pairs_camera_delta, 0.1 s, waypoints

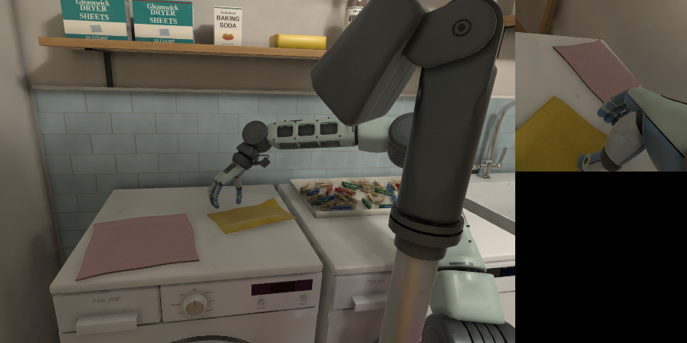R -90 92 949, -2 96 29, -89 11 -45, 55, tips 13 5 104, 18 73 105, 3 73 105, -11 74 102, -23 76 91. Camera 1294, 3 -95 -31

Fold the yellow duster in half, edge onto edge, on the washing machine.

position x=+39 y=-17 z=+28 rotation rx=-0.6 ry=+2.7 rz=+4.4 grip=+1 thumb thumb_x=+0 thumb_y=+0 thumb_z=+0 index index_x=+0 index_y=+0 index_z=+0 middle middle_x=+0 middle_y=+0 middle_z=+0 ring ring_x=+0 ring_y=+0 ring_z=+0 little little_x=+0 little_y=+0 little_z=+0
